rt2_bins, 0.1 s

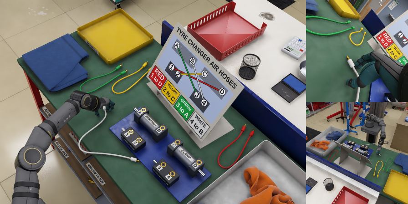R 585 373 15, 0 0 -100, 100 4 0, 45, tips 12 11 105, 18 68 105, 4 68 105. Base. Camera 124 -452 1315, 41 45 -80, 77 -63 4

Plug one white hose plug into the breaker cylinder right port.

0 127 128 131 128 128 128 113 128 128 128 128 128 128 128 128 128 128 128 128
